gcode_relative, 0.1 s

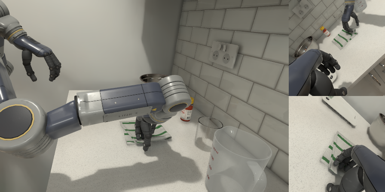R 350 -577 24, 1 0 -100, 69 72 1, 43, tips 15 18 124, 21 76 126, 4 76 125, -13 76 122, -28 78 110. L 280 -208 166, 6 -10 -99, -54 83 -12, 43, tips 15 -18 124, 21 -75 125, 4 -76 125, -12 -76 121, -28 -78 109. Camera -99 -787 371, 84 41 -36, 48 -87 11

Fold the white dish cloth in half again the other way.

T1 G91 G1 X2.1 Y1.8 Z-0.2 A0.0 B0.0 C0.0 S35.9
T1 M100 (thumb) 0.0 4.6 0.0
T1 M100 (index) 0.1 -5.4 0.1
T1 M100 (middle) 0.0 -5.1 -0.2
T1 M100 (ring) 0.1 -4.6 0.1
T1 M100 (little) 0.0 -4.0 0.0
T2 G91 G1 X0.0 Y0.0 Z0.0 A0.0 B0.0 C0.0 S42.7
